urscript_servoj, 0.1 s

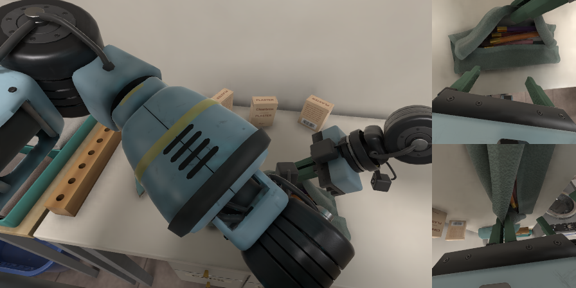R joints 131 51 -112 118 -70 38 -37, 460 -100 911, 6 65 -76, -100 0 -8, 5. L joints 129 -1 -102 123 68 -83 112, 347 -68 891, 41 -10 -91, -27 -96 -2, 98. Torso joints 381. Base. Head 9 49. Camera 201 12 1280, 65 10 -75, 15 -99 0
servoj([2.2780, 0.8889, -1.9527, 2.0635, -1.2207, 0.6637, -0.6501]) # right
rq_move(244) # right
servoj([2.2546, -0.0176, -1.7868, 2.1497, 1.1955, -1.4519, 1.9482]) # left
rq_move(27) # left
set_torso([0.381])
set_base([0.000, 0.000, 0.0000])
set_head([0.1515, 0.8487])

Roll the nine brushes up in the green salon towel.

servoj([2.2769, 0.8911, -1.9502, 2.0604, -1.2270, 0.6590, -0.6568]) # right
rq_move(247) # right
servoj([2.2299, -0.1004, -1.7965, 2.0949, 1.1798, -1.5178, 2.1007]) # left
rq_move(13) # left
set_base([0.000, 0.000, -0.0002])
set_head([0.1545, 0.8487])
